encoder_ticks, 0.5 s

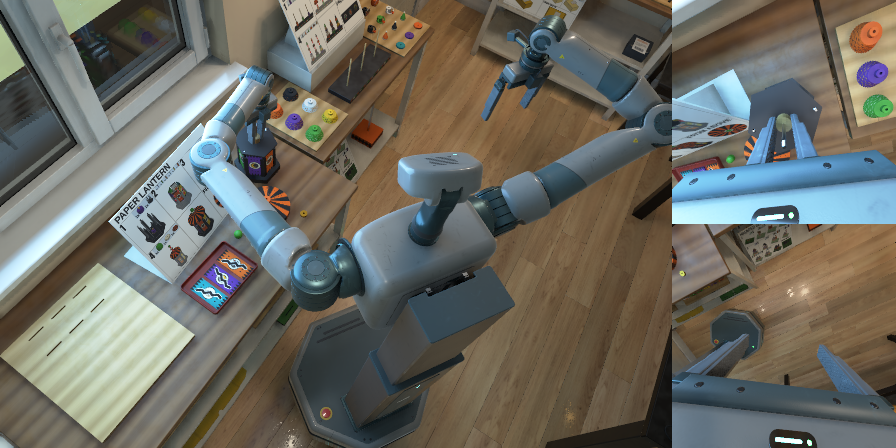R joints 13 112 12 120 -58 100 -148, 360 -484 475, 0 0 -100, 0 -100 0, 128. L joints 84 19 -89 65 -99 90 68, 750 145 169, 2 9 -100, 36 -93 -7, 27. Torso joints 735. Base. Camera -291 456 1490, 41 -28 -87, -42 -91 9
2196,3320,2186,3409,1385,3188,368,128,3007,2260,1036,2785,923,3067,2816,27,735,0,0,2048

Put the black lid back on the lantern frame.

2196,3320,2186,3408,1385,3188,367,128,2990,2280,1059,2780,948,3040,2786,0,735,0,0,2048
